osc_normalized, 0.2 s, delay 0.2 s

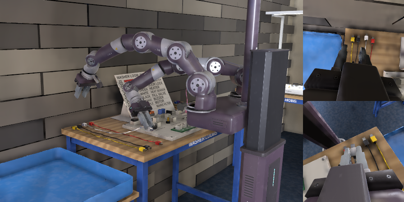R 298 250 71, -73 20 -66, 27 96 0, 17. L 673 351 181, 54 -2 -84, -8 -100 -2, 32. Base. Camera -652 1317 479, 65 -74 -20, -75 -66 1

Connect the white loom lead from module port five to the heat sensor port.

[0.108, -0.133, 0.203, -0.021, -0.072, -0.019, 1.00, 0.082, -0.054, -0.142, -0.007, -0.039, 0.059, 0.32, 0.000, 0.000, 0.000]
